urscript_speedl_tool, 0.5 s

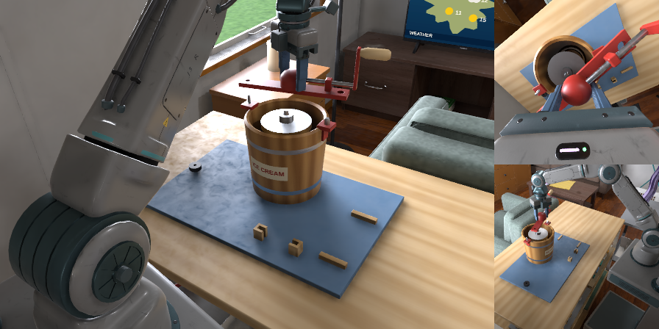R 78 395 908, -1 100 0, 48 1 -88, 53. Base. Camera 705, -3 56 83, 100 5 0

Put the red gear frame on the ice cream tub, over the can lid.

speedl(in_tool([0.000, -0.051, 0.071, 0.00, 0.00, 0.44]), a=5)
rq_move(154)
set_base([0.000, 0.000, 0.000])
